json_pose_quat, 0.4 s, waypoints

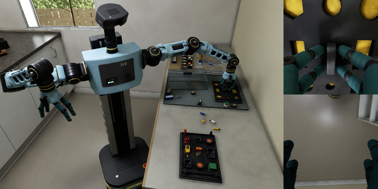R 329 -333 319, 0 0 -100, 57 82 0, 112, tips 19 -66 131, 19 66 131, -19 66 131, -19 -66 131. L 160 774 39, 1 0 -100, 52 85 0, 21, tips 19 18 131, 19 -18 131, -19 -19 131, -19 19 131. Base. Camera 1100 -206 881, -77 27 -58, 36 93 -5
{"right": {"position": [0.329, -0.333, 0.319], "rotation": [0.001, 0.300, 0.954, -0.001], "gripper": 0.112, "thumb": [0.019, -0.066, 0.131], "index": [0.019, 0.066, 0.131], "middle": [-0.019, 0.066, 0.131], "ring": [-0.019, -0.066, 0.131]}, "left": {"position": [0.160, 0.774, 0.039], "rotation": [0.003, 0.271, 0.962, 0.000], "gripper": 0.021, "thumb": [0.019, 0.018, 0.131], "index": [0.019, -0.018, 0.131], "middle": [-0.019, -0.019, 0.131], "ring": [-0.019, 0.019, 0.131]}, "base": [0.000, 0.000, 0.000]}

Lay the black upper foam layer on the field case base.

{"left": {"position": [0.160, 0.774, 0.035], "rotation": [0.003, 0.272, 0.962, 0.001], "gripper": 0.016, "thumb": [0.019, 0.014, 0.131], "index": [0.019, -0.013, 0.131], "middle": [-0.019, -0.015, 0.131], "ring": [-0.019, 0.015, 0.131]}}
